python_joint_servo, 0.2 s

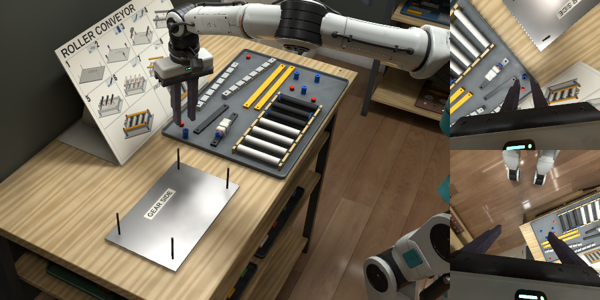R joints 116 4 -91 74 115 -98 72, 440 33 1103, 0 0 -100, 0 100 0, 128. L joints -62 120 29 56 123 -70 -17, 472 603 887, 0 0 -100, 0 100 0, 28. Torso joints 354. Base. Camera -530 1118 1732, 65 -41 -64, -51 -86 4
right.servo_j([2.020, 0.070, -1.585, 1.298, 2.000, -1.705, 1.254])
right.gripper.move(0.128)
left.servo_j([-1.087, 2.098, 0.512, 0.982, 2.152, -1.215, -0.296])
left.gripper.move(0.028)
torso.move(0.354)
base.move(0.000, 0.000, 0.000)

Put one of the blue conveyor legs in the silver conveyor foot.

right.servo_j([2.020, 0.069, -1.586, 1.297, 2.000, -1.705, 1.254])
left.servo_j([-1.105, 2.095, 0.514, 0.991, 2.153, -1.194, -0.293])
